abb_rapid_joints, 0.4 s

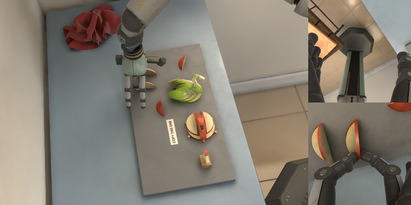R joints 15 104 -67 81 -37 23 51, 241 -737 37, 5 3 -100, 86 51 6, 0, tips 0 -9 144, 23 88 140, 0 7 146, -23 88 140. L joints 126 7 -107 95 -74 34 -93, 485 -19 333, 0 0 -100, 0 -100 0, 126, tips 0 76 145, 23 -74 147, 0 -74 147, -23 -74 147. Torso joints 783. Base. Camera 883 -119 1270, -41 -36 -84, -57 82 -8
T_ROB_R: MoveAbsJ [15.0,103.9,-67.0,80.7,-37.4,22.6,50.7], vmax, fine, tool0;
T_ROB_R: g_MoveTo 0.0;
T_ROB_R: Set_thumb [0.0,-9.5,144.5];
T_ROB_R: Set_index [23.0,88.5,139.5];
T_ROB_R: Set_middle [0.0,7.3,146.0];
T_ROB_R: Set_ring [-23.0,88.5,139.5];
T_ROB_L: MoveAbsJ [126.1,7.2,-107.2,95.2,-74.4,34.5,-92.6], vmax, fine, tool0;
T_ROB_L: g_MoveTo 126.1;
T_ROB_L: Set_thumb [0.0,75.7,144.9];
T_ROB_L: Set_index [23.0,-74.1,146.5];
T_ROB_L: Set_middle [0.0,-74.1,146.5];
T_ROB_L: Set_ring [-23.0,-74.1,146.5];
Set_torso [783.2];
Set_base [0.0,0.0,0.0];

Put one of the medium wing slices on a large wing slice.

T_ROB_R: MoveAbsJ [15.1,104.4,-66.8,81.1,-37.6,22.8,50.8], vmax, fine, tool0;
T_ROB_R: g_MoveTo 0.2;
T_ROB_R: Set_thumb [0.0,-6.1,143.3];
T_ROB_R: Set_index [23.0,86.1,141.0];
T_ROB_R: Set_middle [0.0,1.7,143.9];
T_ROB_R: Set_ring [-23.0,86.1,141.0];
Set_base [0.1,0.1,0.0];
